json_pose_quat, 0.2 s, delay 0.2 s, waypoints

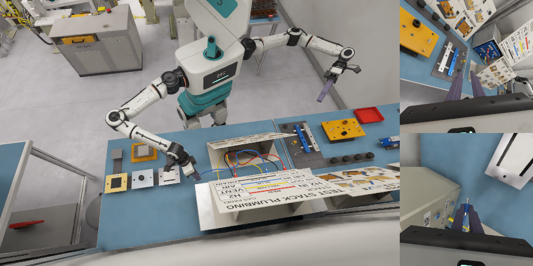R 466 -334 82, 39 20 -90, -92 17 -36, 14. L 480 476 225, 38 -70 -61, 5 -64 77, 24. Base. Camera 684 -440 1060, -40 23 -89, 52 86 -1
{"right": {"position": [0.466, -0.334, 0.082], "rotation": [0.216, -0.641, 0.734, -0.055], "gripper": 0.014}, "left": {"position": [0.480, 0.476, 0.225], "rotation": [0.413, 0.890, 0.103, 0.164], "gripper": 0.024}, "base": [0.000, 0.000, 0.000]}

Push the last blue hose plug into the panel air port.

{"right": {"position": [0.463, -0.331, 0.094], "rotation": [0.202, -0.722, 0.657, -0.078], "gripper": 0.000}, "left": {"position": [0.480, 0.477, 0.225]}, "base": [0.000, 0.000, 0.001]}
